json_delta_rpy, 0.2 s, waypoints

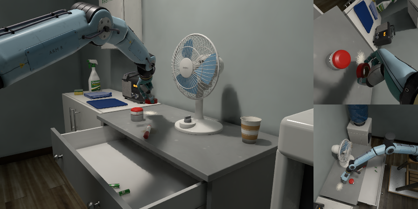R 985 382 245, 39 -6 -92, 15 99 0, 35, tips 15 10 125, 16 75 125, 6 45 63, -10 43 56, -22 41 51. Camera 340 -593 477, 57 80 -22, 81 -58 -1

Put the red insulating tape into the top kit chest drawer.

{"arm": {"position": {"x": -31.1, "y": 1.3, "z": 22.8}, "rotation": {"roll": 0.0, "pitch": 0.1, "yaw": 3.8}, "grip": 0.21, "thumb": {"thumb_x": 1.9, "thumb_y": 30.5, "thumb_z": -5.8}, "index": {"index_x": 2.3, "index_y": -29.0, "index_z": -8.3}, "middle": {"middle_x": 0.0, "middle_y": 0.1, "middle_z": 0.0}, "ring": {"ring_x": -0.1, "ring_y": 0.3, "ring_z": -0.2}, "little": {"little_x": 0.7, "little_y": -0.8, "little_z": 0.9}}}
